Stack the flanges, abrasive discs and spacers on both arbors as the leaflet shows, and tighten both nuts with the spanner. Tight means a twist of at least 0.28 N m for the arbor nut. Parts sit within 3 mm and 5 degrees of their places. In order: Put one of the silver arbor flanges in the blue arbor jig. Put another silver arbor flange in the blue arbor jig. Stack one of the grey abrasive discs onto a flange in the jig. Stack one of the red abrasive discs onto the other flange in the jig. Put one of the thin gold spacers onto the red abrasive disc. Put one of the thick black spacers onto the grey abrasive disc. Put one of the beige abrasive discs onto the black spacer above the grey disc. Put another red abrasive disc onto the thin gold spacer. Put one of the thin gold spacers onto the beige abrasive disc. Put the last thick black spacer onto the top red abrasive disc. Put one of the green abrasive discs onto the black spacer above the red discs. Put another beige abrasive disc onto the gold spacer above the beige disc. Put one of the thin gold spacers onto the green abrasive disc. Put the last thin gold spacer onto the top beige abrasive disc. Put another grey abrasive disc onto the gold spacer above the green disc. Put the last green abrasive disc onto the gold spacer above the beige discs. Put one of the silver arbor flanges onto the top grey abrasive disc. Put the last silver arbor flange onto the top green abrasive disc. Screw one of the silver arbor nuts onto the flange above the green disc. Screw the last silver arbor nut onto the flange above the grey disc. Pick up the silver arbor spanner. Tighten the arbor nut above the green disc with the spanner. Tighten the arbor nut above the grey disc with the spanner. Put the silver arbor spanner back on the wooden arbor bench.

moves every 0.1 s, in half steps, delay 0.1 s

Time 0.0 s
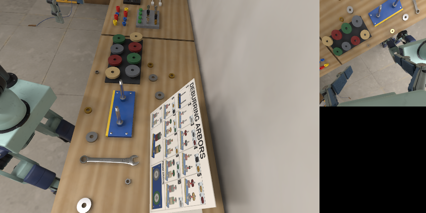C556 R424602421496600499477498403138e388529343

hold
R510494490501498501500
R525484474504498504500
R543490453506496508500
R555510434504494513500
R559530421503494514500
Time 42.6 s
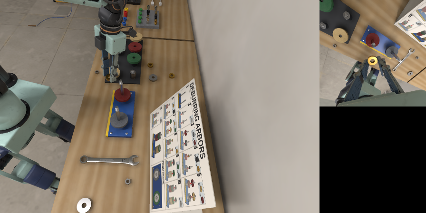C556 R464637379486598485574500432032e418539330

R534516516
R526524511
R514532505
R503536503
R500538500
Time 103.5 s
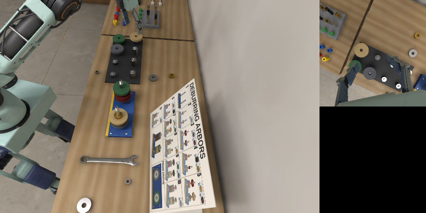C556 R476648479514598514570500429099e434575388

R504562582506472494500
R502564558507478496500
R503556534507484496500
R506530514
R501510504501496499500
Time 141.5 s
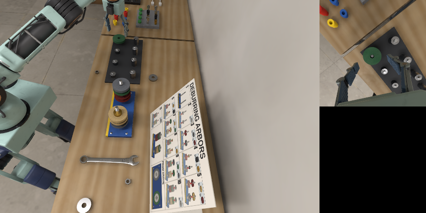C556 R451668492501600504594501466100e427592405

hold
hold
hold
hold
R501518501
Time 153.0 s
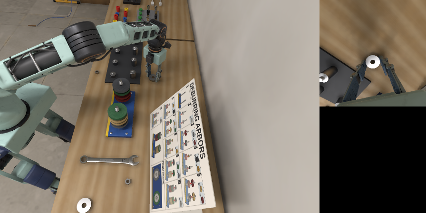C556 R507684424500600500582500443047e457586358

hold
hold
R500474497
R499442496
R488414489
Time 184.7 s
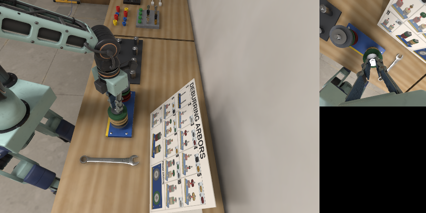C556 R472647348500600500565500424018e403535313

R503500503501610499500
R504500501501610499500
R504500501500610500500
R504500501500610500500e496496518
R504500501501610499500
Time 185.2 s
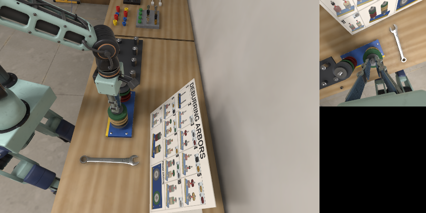C556 R472647348499600500468499405018e401533322

R504500501501610499500
R504500501501610499500
R504500499501610499500
R504500499500610500500
R503500500500610500500
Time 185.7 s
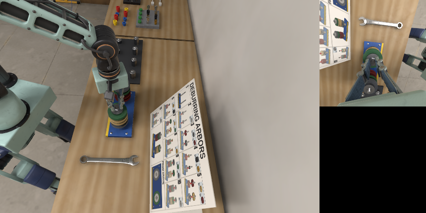C556 R472647348499600500402499481018e400532327

R503500500499610499500
R503500500500610500500e499498504
R501500499500610500500
R501500499500602500500
R501500499500562500500
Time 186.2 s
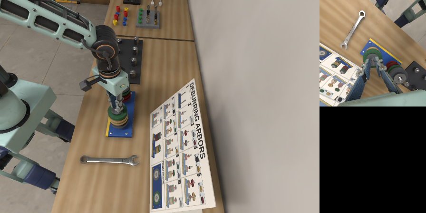C556 R472647348500600500433499574018e400531330

R501500499500522500500
hold
hold
R500500500500498500515
hold
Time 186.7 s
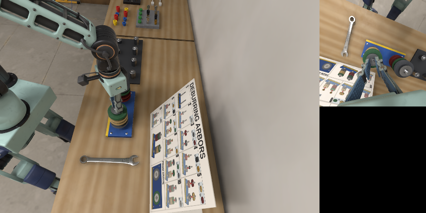C556 R472647348500600500441500580018e400531330

hold
R500500500500500500500
R500500500500492500500
R500500500500454500500
R500500500500412500500
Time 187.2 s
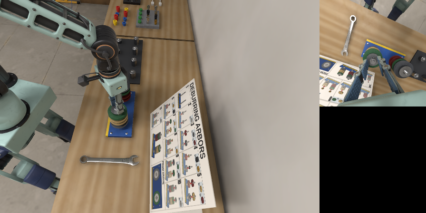C556 R472647348500600500429500571033e400531330

R500500500499394499500
R500500500499390499500
R500500500500388500500e504504482
R500500500500390500500
R500500500500388500500
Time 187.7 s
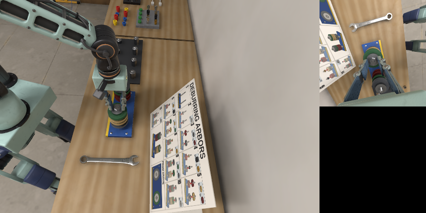C556 R472647348500600500403500476033e400532327

R499500501499388501500
R500500500499390501500
R501500499500392500500e504504479
R500500500500392500500
R499500499500390500500
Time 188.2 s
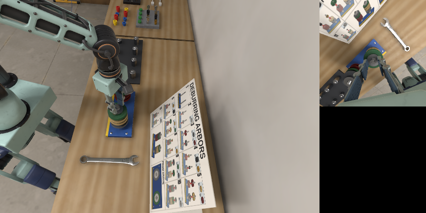C556 R472647348500600500473500404033e401533322

R500502500500390500500e508506472
R500502500500390500500
R500500500500388500500
R500500500499388499500e512514459
R500500500499390499500
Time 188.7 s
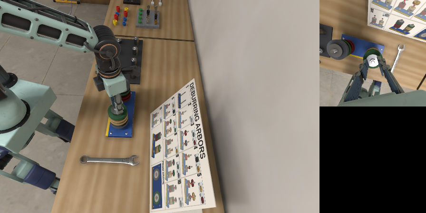C556 R472647348500600500570500429033e403535313

R500500500500392500500
R500500500500390500500
R500500500500390500500e523532439
R500500500500390500500
R500502500500390500500
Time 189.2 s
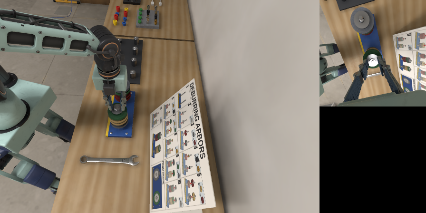C556 R472647348500600500597500524033e408543298

R499502501500390500500
R500500500499390499500
R500500500499390499500e530554449
R500502500500390500500
R500502500500390500500
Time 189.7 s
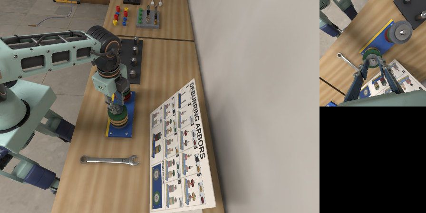C556 R472647348500600500527500596033e416556284

R500500500500390500500
R499500501500390500500
R500502500500398500500
R500502500499436499500
hold
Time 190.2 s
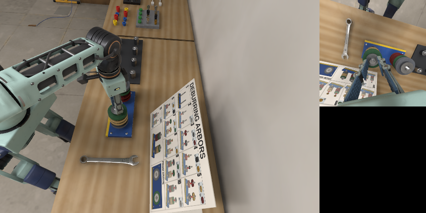C556 R472647348500600500440500580033e422568276

hold
R500500500500500500500
hold
hold
R500500500500500500476
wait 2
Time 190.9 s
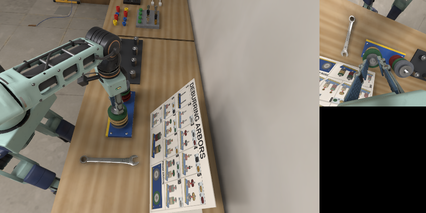C556 R472647348500600500440500580031e422568276

hold
hold
hold
R500500500500508500500
R500500500501548501500e493482510
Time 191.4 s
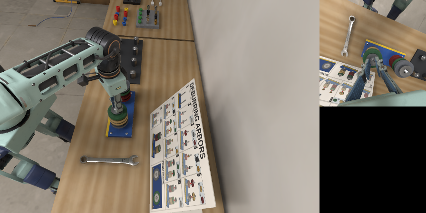C556 R472647348500600500442500581018e422568276

R500500500501588501500
R500500500500606500500
R499500501500610500500
R499500501501612501500e474450539
R500500503501610501500
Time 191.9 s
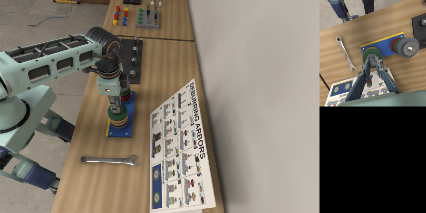C556 R472647348500600500523500597018e415555285

R500498503501610501500
R500498503500608500500
R500498503500610500500e477458553
R501498504500610500500
R501498504501610501500
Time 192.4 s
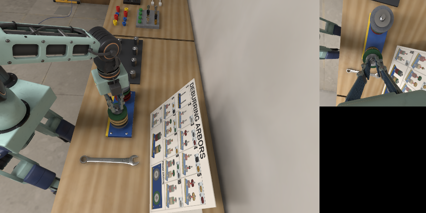C556 R472647348500600500596500529018e408542299

R501498504500610500500
R501498504500610500500
R503498503500610500500
R504498504500608500500e488484544
R504498504500610500500
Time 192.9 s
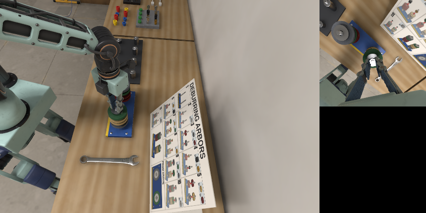C556 R472648348500600500573500431018e403535314

R504498504501610499500
R506498503501610499500
R504498501501610499500
R504498501501608499500e495494520
R504498501500610500500
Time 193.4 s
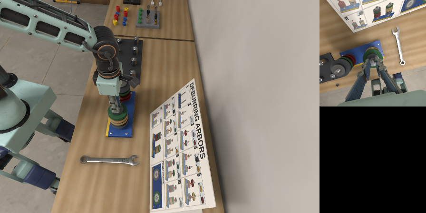C556 R472648348499600500477500403018e401533323

R506498500500610500500
R506498500501610499500
R504498499499610499500
R504498499499610499500
R504498499499610499500
